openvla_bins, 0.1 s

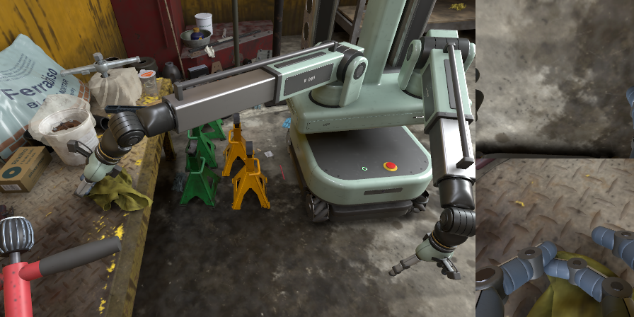R -403 80 728, -66 59 47, 3 -60 80, 9, tips 0 -7 144, 12 40 147, -12 -3 136. L 533 328 834, 4 73 68, -100 8 -3, 126, tips 0 75 145, 12 -74 147, -12 -74 147. Camera 1024, -4 -73 -68

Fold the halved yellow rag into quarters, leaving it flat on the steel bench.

126 129 129 128 123 127 0 128 128 128 128 128 128 128 128 128 128 128 128 128 128 128 255 128 128 128 128 128 128 128 128 128
